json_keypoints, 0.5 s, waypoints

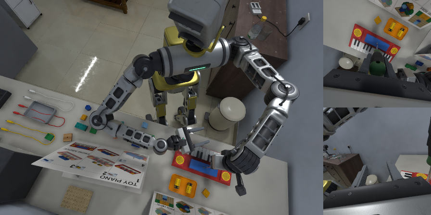R 367 -19 216, 0 100 -6, 100 0 0, 54. L 504 -21 250, 0 0 -100, -36 -93 0, 33. Base. Camera 477 -294 937, -37 16 -92, 27 96 6
{"right": {"points": [367.9, -138.4, 223.5, 330.6, -18.7, 216.3, 404.3, -18.5, 216.3]}, "left": {"points": [504.6, -21.4, 370.3, 495.1, -45.8, 250.3, 513.8, 3.4, 250.4]}, "base": [0.0, 0.0, 0.000]}

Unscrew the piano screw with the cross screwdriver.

{"right": {"points": [367.7, -138.2, 223.1, 330.4, -18.5, 216.0, 404.0, -18.2, 216.0]}, "left": {"points": [504.8, -20.9, 369.9, 483.8, -21.6, 249.9, 526.3, -19.8, 250.0]}, "base": [-0.3, 0.0, 0.000]}
